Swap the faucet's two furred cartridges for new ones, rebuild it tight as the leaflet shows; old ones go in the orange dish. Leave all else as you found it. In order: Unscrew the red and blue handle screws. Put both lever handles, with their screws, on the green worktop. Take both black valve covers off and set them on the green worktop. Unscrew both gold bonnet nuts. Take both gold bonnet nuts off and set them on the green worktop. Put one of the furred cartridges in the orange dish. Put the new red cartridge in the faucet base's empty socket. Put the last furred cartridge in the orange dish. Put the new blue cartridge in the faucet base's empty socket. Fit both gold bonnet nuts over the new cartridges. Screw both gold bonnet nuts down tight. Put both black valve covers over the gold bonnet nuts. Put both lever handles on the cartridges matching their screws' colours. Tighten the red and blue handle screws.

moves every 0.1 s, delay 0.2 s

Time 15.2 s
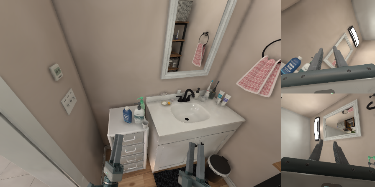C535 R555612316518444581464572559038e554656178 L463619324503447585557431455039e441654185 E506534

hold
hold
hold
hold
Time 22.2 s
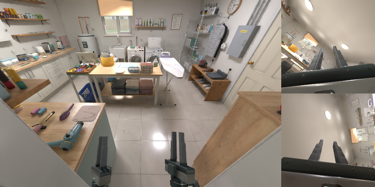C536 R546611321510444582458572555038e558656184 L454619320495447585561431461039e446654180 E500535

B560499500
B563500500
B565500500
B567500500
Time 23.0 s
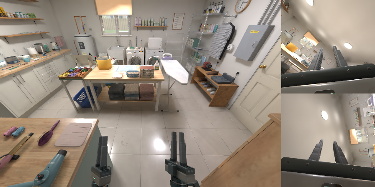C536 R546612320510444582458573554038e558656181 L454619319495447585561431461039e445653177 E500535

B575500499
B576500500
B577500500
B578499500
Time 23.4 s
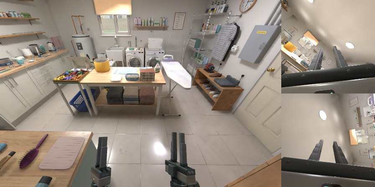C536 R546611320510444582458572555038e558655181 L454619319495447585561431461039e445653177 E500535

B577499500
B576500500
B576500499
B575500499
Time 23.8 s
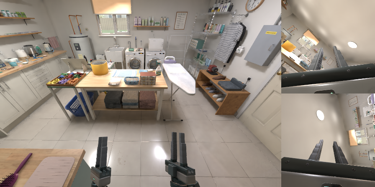C536 R545611320510444582458572555038e558655181 L454619319495447585561431461039e445653177 E500535

B573500500
B572500500
B571500500
B569500500
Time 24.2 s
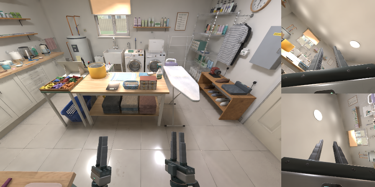C536 R546612321510444582458572555038e558656183 L454619320495447585561431461039e446653179 E500535

B566500500
B564500500
B561500500
B558499499
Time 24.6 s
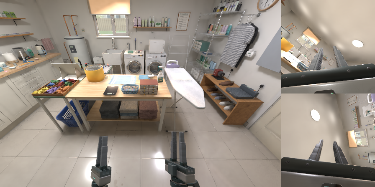C536 R546612321510444582458572555038e558656183 L454619320495447585561431461039e446653179 E500535

B555499499
B552500500
B548500500
B544500500
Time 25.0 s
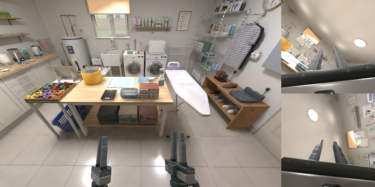C536 R545612321510444582458572555038e558656183 L454619320495447585561431461039e445653179 E500535

B541500500
B537500500
B532500500
B528500500
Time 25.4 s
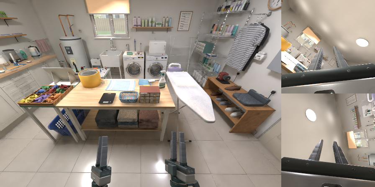C536 R546612321510444582458573555038e558656181 L454619320495447585561431461039e446653177 E500535

B524500500
B519500500
B515500500
B510500500
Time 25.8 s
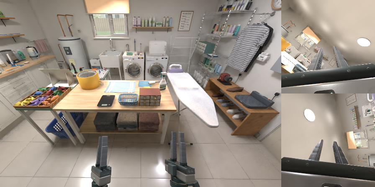C536 R546612321510444582458573555038e558656183 L454619320495447585561431461039e446653179 E500535

B506500500
B503500501
B504500505
B509500512
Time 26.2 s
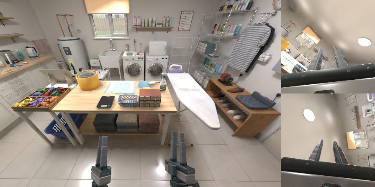C536 R546612321510444582458572555038e558656183 L454619320495447585561431461039e446653179 E500535

B515500519
B520500526
B525501533
B531501539
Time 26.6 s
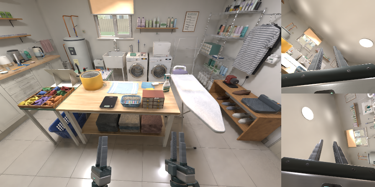C536 R546611321510444582458572555038e558656184 L454619320495447585561431461039e446653180 E500535

B535502545
B539502551
B544502557
B548502562
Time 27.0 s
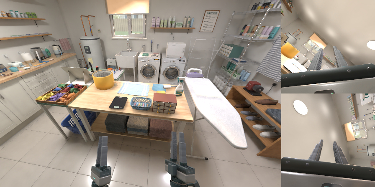C536 R545611321510444582458572555038e558656184 L454619320495447585561431461039e445653180 E500535

B551503566
B554504571
B557504575
B560504578
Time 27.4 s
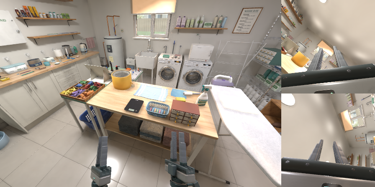C536 R545611321510444582458572555038e557656184 L453619320495447585561431461039e445653180 E500535

B562505580
B564505583
B565505585
B566505586
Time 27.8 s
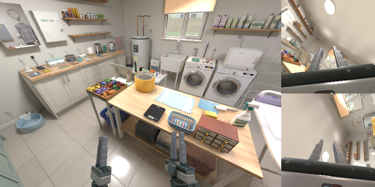C536 R545612321510444582458572555038e557656184 L453619320495447585561431461039e445653179 E500535

B566505586
B566505586
B566505585
B565505584
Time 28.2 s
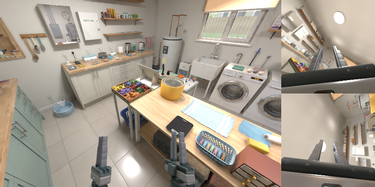C536 R545612321511444582458572555038e558656183 L453619320495447585561431461039e445653179 E500535

B563505582
B561505580
B559505578
B557504574
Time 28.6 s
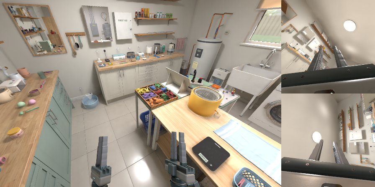C536 R545612321511444582458572555038e558656183 L453619320495447585561431461039e445653179 E500535

B554503570
B551503566
B547503561
B543502556
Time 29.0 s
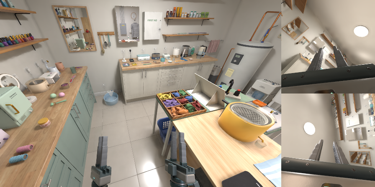C536 R545612321511444582458572555038e557656179 L454619320495447585561431461039e444653178 E500535

B539502550
B534501544
B529501538
B524501532
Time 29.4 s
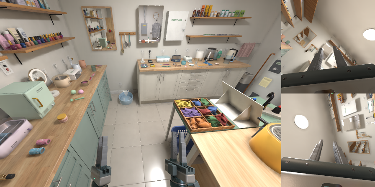C536 R546612321510444582458572555038e558656183 L454619320495447585561431461039e445653179 E500535

B520501525
B514500519
B509500512
hold
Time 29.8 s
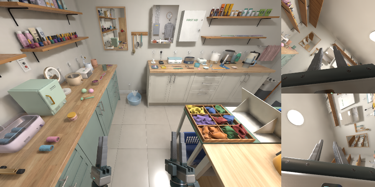C536 R546612321510444582458573555038e558656182 L454619320495447585561431461039e445653178 E500535

B506500500
B513500500
B524500500
B534500500
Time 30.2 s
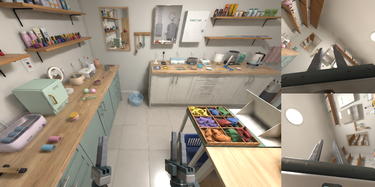C535 R546611322510444582458572555038e558656185 L454619321495447584561432460039e445653181 E500535

B543500500
B551500501
B557500501
B562500500
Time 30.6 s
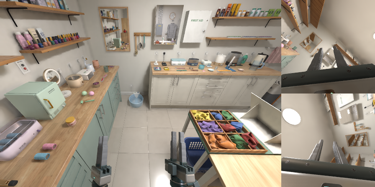C536 R546611321510444582458572555038e558656184 L454619321495447585561431461039e446653180 E500535

B566500500
B569500501
B570500501
B569500500
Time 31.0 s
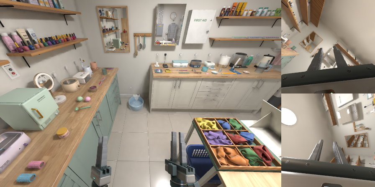C536 R546611321510444582458572555038e558656184 L454619320495447585561431461039e446653180 E500535

B567500500
B564500501
B559500501
B552500500
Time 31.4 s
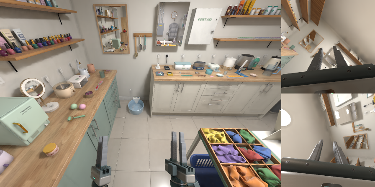C536 R546612321510444582458573555038e558656180 L454619320495447585561431461039e446653176 E500535

B544500500
B536500500
B527500500
B517500500
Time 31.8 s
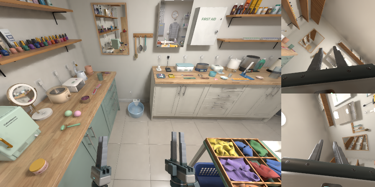C536 R546612320510444582458572555038e558656181 L454619320495447585561431461039e445653177 E500535

hold
hold
hold
B500500500 E492500
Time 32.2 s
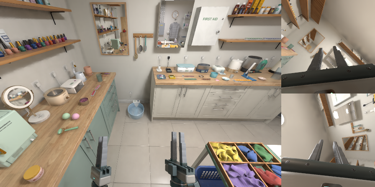C536 R546611320510444582458572555038e558656183 L454619320495447585561431461039e445653178 E500535

E470501
E438503
E404505
E378507
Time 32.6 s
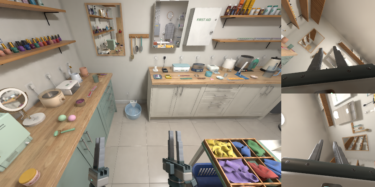C536 R535611325502444583453573550038e562656189 L444619315486447584565431467039e451653174 E494535

E364507
E365507
E381506
E410505
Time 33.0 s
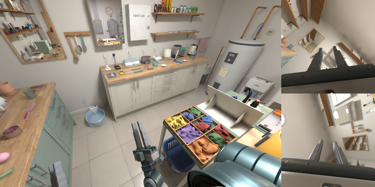C537 R479611329459444572434572519038e572655227 L406618274445447565573431505039e484653156 E463537

E447503
hold
hold
hold
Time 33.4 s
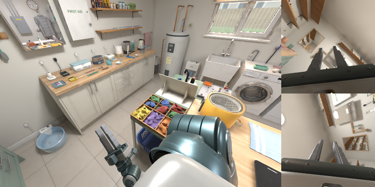C538 R449610318439444556431572498038e568655248 L396618243428447545567431527039e506652154 E446538

hold
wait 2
B501500500
B505500500
B512499500
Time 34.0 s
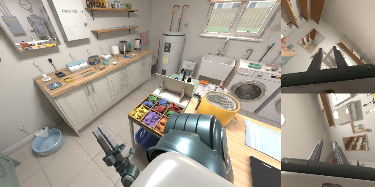C538 R448610318439444556431572497038e568655249 L396618242428447544567431528039e506652155 E445538

B520499499
B528499499
B536498499
B543497499
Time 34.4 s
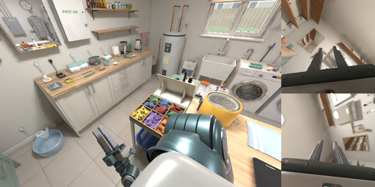C538 R447610318439444556431572497038e567655250 L395618242428447544567431528039e505652155 E445538

B549497499
B555497499
B560497498
B564497498
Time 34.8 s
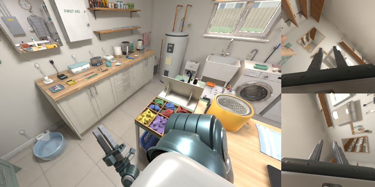C538 R448610318439444556431572497038e567655249 L396618242428447544567431528039e506652155 E445538

B568497498
B570496498
B572496498
B572496499
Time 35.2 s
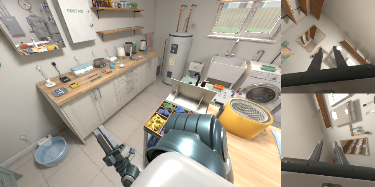C538 R448610318439444556431572497038e568655249 L396618242428447544567431528039e507652155 E445538

B572496499
B571496498
B569496498
B566497498
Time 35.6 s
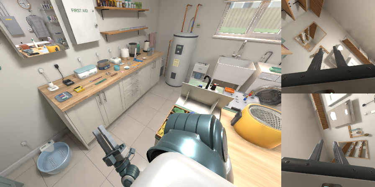C538 R448610318439444556431572497038e568655249 L396618242428447544567431528039e507652154 E445538

B562497498
B557497498
B551497499
B546497499
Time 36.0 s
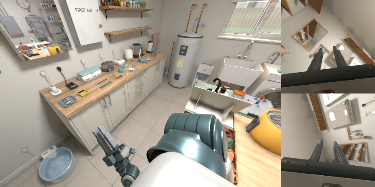C539 R448610318439444556431573497038e568655249 L396618242428447544567431528039e507652154 E445538

B539498499
B531499499
B524499500
B516499500
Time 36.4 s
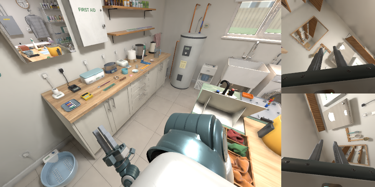C539 R448610317439444556431573497038e569654248 L396618242428447544567431528039e507652153 E445538

B508499500
B503500497
B505500492
B511500486
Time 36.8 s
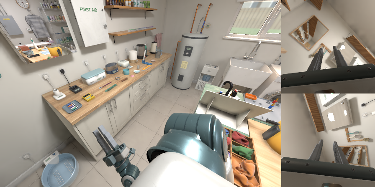C539 R448610317439444556431572497038e568654249 L396618242428447544567431528039e507652154 E445538

B517500479
B523500472
B528499466
B533498459
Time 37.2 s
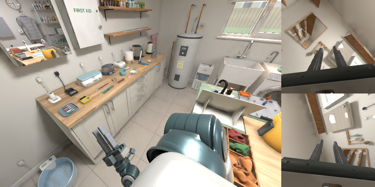C538 R448610318439444556431572497038e567655249 L396618242428447544567431528039e506652155 E445538

B537498453
B542498447
B546498442
B550497437
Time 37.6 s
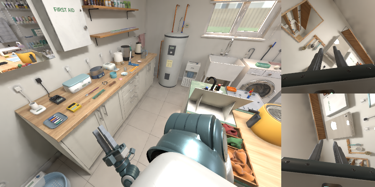C538 R448610318439444556431572497038e567655249 L396618242428447544567431528039e506652155 E445538

B553497433
B557496428
B560496424
B562495421
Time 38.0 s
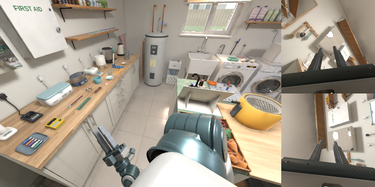C538 R448610318439444556431572497038e568655250 L396618242428447544567431528039e506652155 E445538

B564495419
B566495417
B567495416
B568495415
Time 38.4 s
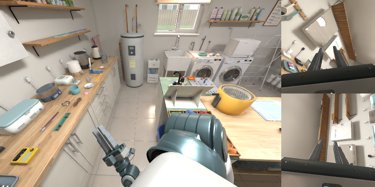C538 R448610318439444556431572497038e568655249 L396618242428447544567431528039e507652155 E445538

B568495414
B568495414
B567494415
B567495416
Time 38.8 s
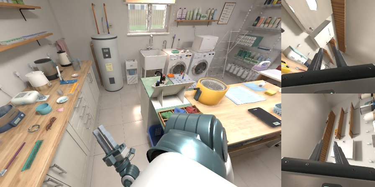C538 R448610318439444556431573497038e568655249 L396618242428447544567431528039e507652155 E445538

B565495418
B563495420
B560495423
B558496427
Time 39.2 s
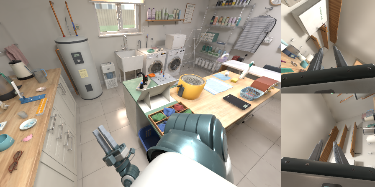C538 R448610318439444556431573497038e568655249 L396618242428447544567431528039e507652155 E445538

B555497431
B551497435
B547498440
B543498446
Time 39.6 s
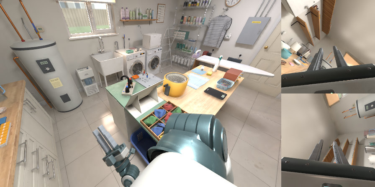C538 R448610318439444556431573497038e568655249 L396618242428447544567431528039e507652154 E445538

B539498451
B534498457
B529499463
B524500470
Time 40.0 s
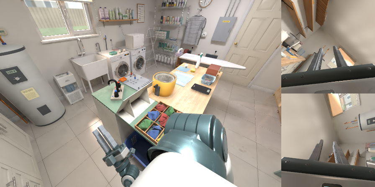C539 R448610318439444556431573497038e568655249 L396618242428447544567431528039e507652154 E445538

B519500476
B514500483
B508500490
B504500496
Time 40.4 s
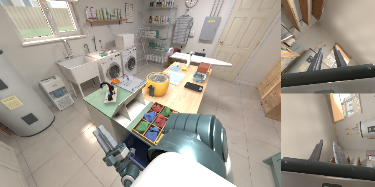C539 R448610318439444556431573497038e568655249 L396618242428447544567431528039e507652154 E445538

B504500499
B509500500
B515500501
B522500501
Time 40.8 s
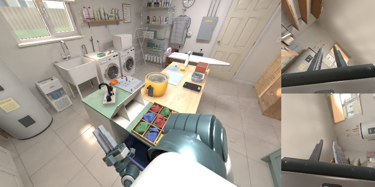C538 R448610318439444556431572497038e567655250 L395618242428447544567431528039e506652155 E445538

B528500500
B534500500
B539500500
B545500500
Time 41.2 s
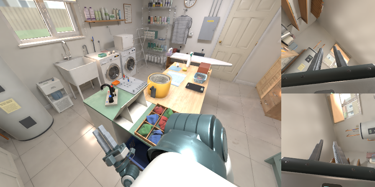C538 R448610318439444556431572497038e567655249 L396618242428447544567431528039e506652155 E445538

B549500500
B554500500
B558500500
B562500500
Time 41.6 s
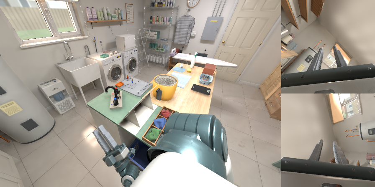C538 R448610318439444556431572497038e567655249 L396618242428447544567431528039e506652155 E445538

B565500500
B568500500
B570500500
B572500500
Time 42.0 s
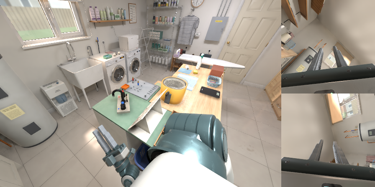C538 R448610318439444556431572497038e567655249 L396618242428447544567431528039e506652155 E445538

B573500500
B574500500
B575500500
B575500500
